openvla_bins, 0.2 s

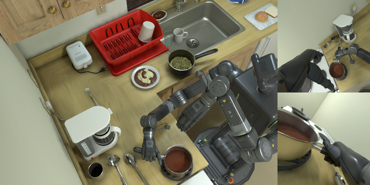R 76 376 1456, 5 83 56, -2 56 -83, 0, tips 54 100 78, 22 32 66, 5 35 68, -11 35 64, -28 39 63. L 226 114 1174, 6 53 85, 86 -46 22, 96, tips 15 12 123, 21 -106 124, 4 -106 125, -13 -107 122, -28 -104 102. Camera 1485, -6 -52 -85

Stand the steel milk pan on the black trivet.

128 129 129 128 128 128 0 128 128 128 128 128 128 128 128 128 128 128 128 128 128 128 128 128 128 128 128 128 255 128 128 128 128 128 128 128 128 128 128 128 128 128 128 128
